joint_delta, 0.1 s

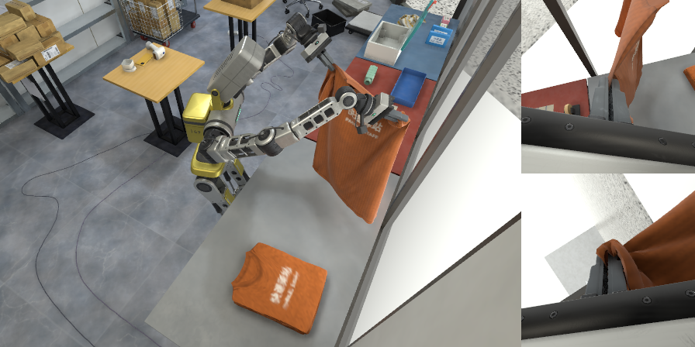R joints 123 16 -84 35 -108 56 126, 717 -204 666, 95 3 -31, -31 25 -92, 3. L joints 126 23 -62 80 -98 93 13, 481 54 662, 75 -32 -57, -58 -74 -35, 2. Torso joints 433. Base. Camera 378 -1049 1391, -9 60 -80, 99 16 1

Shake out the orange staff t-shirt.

R500500500500500500500502 L500500500501499500501498 B500500511
